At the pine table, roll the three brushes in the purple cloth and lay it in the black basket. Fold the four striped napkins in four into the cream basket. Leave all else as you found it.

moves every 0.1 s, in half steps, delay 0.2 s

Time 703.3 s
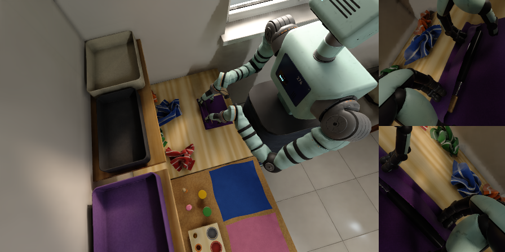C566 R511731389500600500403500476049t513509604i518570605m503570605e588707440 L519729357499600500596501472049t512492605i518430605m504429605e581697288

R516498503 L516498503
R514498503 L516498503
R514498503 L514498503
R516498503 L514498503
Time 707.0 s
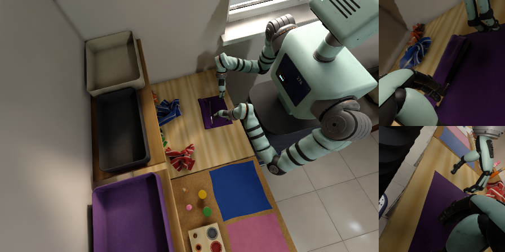C566 R535725404502600502492502400049t513509604i518571605m503570605e598708437 L532725359499600500592501462049t512492605i518430605m504429605e586699285

hold
hold
R503500499t500503500i500498500m500498500 L504496499500514500500t500497500i500502500m500502500
Rt500508500i500492500m500493500e501498509 L509496499500528500500t500494500i500507500m500507500
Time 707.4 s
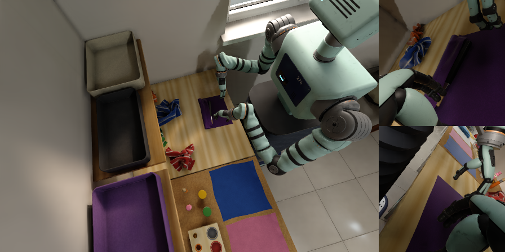C566 R535725404500600500498500400049t513509604i518571605m503570605e598708438 L532725359499600500592501462049t512492605i518430605m504429605e586699285

R503500499i500491500m500491500 L511496498500532500500t500494500i500511500m500512500
Rt500508500i500495500m500498500e501496517 L511498498500534500500t500495500i500505500m500507500
Rt500501500m500499500 L511498498500534500500t500496500i500505500m500505500
R504500499t500503500i500496500m500496500e501494517 L511496498501532498500t500496500i500503500m500502500
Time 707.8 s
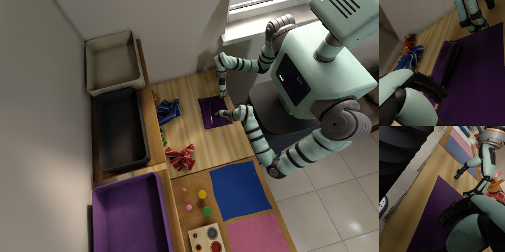C566 R535725404500600500498500400038t513514604i518565605m504565605e598707439 L533725359499600500585501447039t513487605i518436605m504435605e583696280

Ri500498500m500498500e502494520 L510494497501532498500t500496500i500503500
R504500501t501515497i500490498m500495499 L511496499500534500500t500499500
R502500501t500502500i500498500m500497500 L511498498502534501500t500494499i500504499m500503499
R503500499t500508498i500494499m500496499 L511496498502532501500t500498500i500500499m500501500
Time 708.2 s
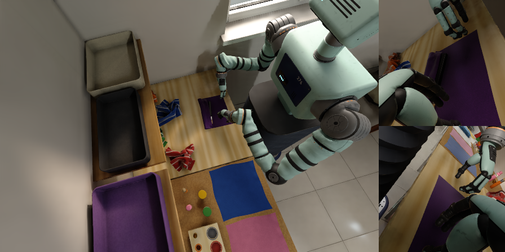C566 R535726404500600500498500400031t513518604i518561605m504562605e598706443 L535724358500600500569500427030t513483605i518441605m504440605e579691274

R503500499t499495501i500503501m500499500 L511496498501532498500i500499500
R502500501 L511498498501532498500
R502500501i500503501 L516500501500528500500
R504502499 L522502503500524500500
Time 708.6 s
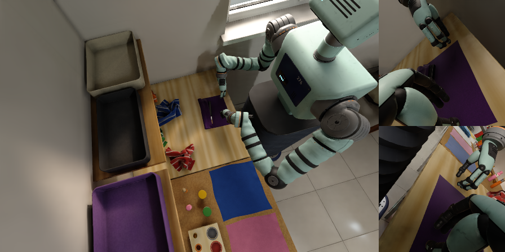C566 R535726404500600500498500400019t513525603i518556604m504558605e599706443 L538724358500600500548501412025t513480604i518442605m504442605e575685269

R504502499 L524504504500524500500
R504502501 L526504505500524500500
R504502501 L527506503501522498500
L522504503501520498500
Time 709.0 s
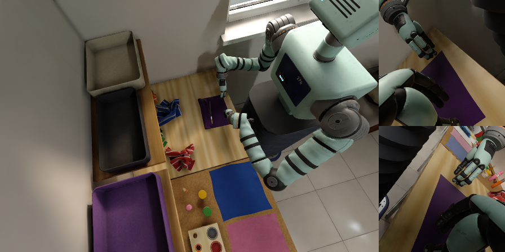C566 R535727404500600500498500400026t512520604i518559605m504559605e599706442 L542725358499600501529501404027t513480605i518441605m504442605e573683268

R503500499 L514500503500512500500
hold
R502498501 L503498499
hold
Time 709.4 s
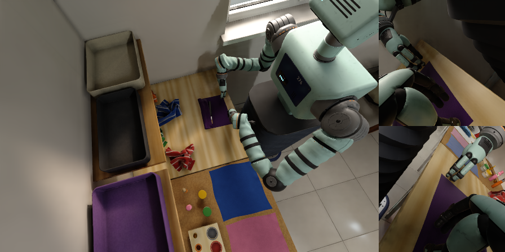C566 R536728404500600500498500400026t512520604i518559605m504559605e600706442 L546727359500600501515501401027t513480605i518441605m504442605e572681267

R502498501 L502500501
R503504499e502498507 L501506503
R503512499e503498510 L499512504
R500516500e502498507 L499514504
R500514500e503498505 L499514502
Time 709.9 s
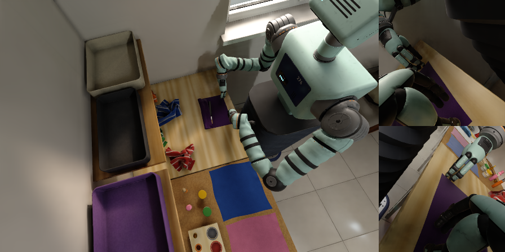C566 R536729404500600500498500400026t512520604i518559605m504559605e600706442 L546727359500600501515501401027t513480605i518441605m504442605e572682268

R500510500 L500512500
R500506500 L502510501
R502504501 L502508501
R503504499 L502506501
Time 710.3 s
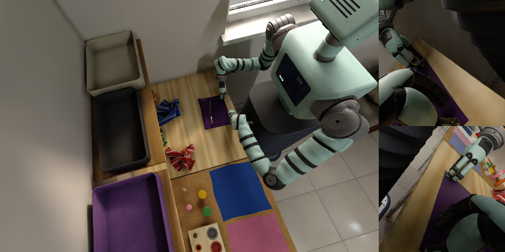C566 R536732404500600500498500400026t512520604i518559605m504559605e601706443 L545731360500600501515501401027t513480605i518441605m504442605e573683269

hold
hold
hold
hold
